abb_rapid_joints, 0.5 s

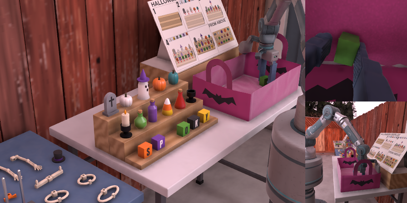R joints 49 49 88 0 43 59, 434 -468 27, 0 0 -100, 94 -33 0, 41. Torso joints 99. Base. Camera -345 1408 861, 54 -72 -43, -80 -60 -1
MoveAbsJ [49.4,48.5,88.3,0.5,43.1,59.4], vmax, fine, tool0;
g_MoveTo 40.6;
Set_torso [98.7];
Set_base [0.0,0.0,0.0];

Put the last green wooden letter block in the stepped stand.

MoveAbsJ [49.2,48.5,88.5,-0.2,42.8,60.1], vmax, fine, tool0;
g_MoveTo 15.6;
Set_base [-0.1,0.0,0.0];
